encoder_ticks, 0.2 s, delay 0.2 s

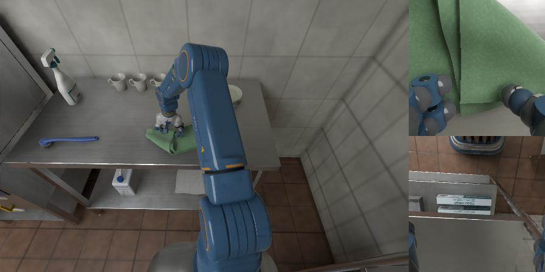R joints -42 34 -15 115 -14 42 -50, 379 11 1101, 0 0 -100, 0 100 0, 115, tips 0 -72 116, 15 70 117, -15 70 117. L joints 103 40 -15 87 21 36 -127, -187 645 942, -9 0 -100, -100 0 9, 44, tips 0 34 116, 15 -33 118, -15 -33 117. Torso joints 304. Camera -21 75 1631, -1 62 -79, 100 1 0
1568,2440,1879,3361,1892,2524,1482,115,0,-72,116,15,70,117,-15,70,117,3219,2499,1878,3034,2289,2452,604,44,0,34,116,15,-33,118,-15,-33,117,304

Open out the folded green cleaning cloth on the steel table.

1568,2440,1879,3361,1892,2524,1482,115,0,-72,116,15,70,117,-15,70,117,3220,2510,1882,3030,2292,2444,604,44,0,34,116,15,-32,118,-15,-33,117,304
